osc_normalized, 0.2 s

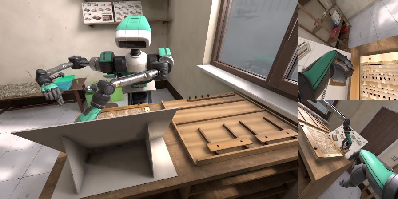R 419 -434 113, 36 32 -88, 66 58 48, 50, tips 15 2 124, 15 91 125, 6 44 74, -9 40 66, -21 40 59. L 638 -220 66, 1 -1 -100, -56 83 -2, 5, tips 15 -36 124, 24 -55 125, 6 -57 125, -10 -43 56, -22 -42 50. Base. Camera 1102 19 476, -87 5 -49, 9 100 -4

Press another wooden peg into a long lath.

[0.000, 0.000, 0.000, 0.000, 0.000, 0.000, -0.04, 0.000, 0.000, 0.000, 0.000, 0.000, 0.000, 0.000, 0.000, 0.000, 0.000, 0.000, 0.000, 0.000, 0.000, 0.000, -0.001, 0.000, -0.013, 0.000, 0.000, 0.000, 1.00, 0.000, 0.000, 0.000, 0.000, 0.000, 0.000, 0.000, 0.000, 0.000, 0.000, 0.000, 0.000, 0.000, 0.000, 0.000, 0.000, 0.000, 0.000]
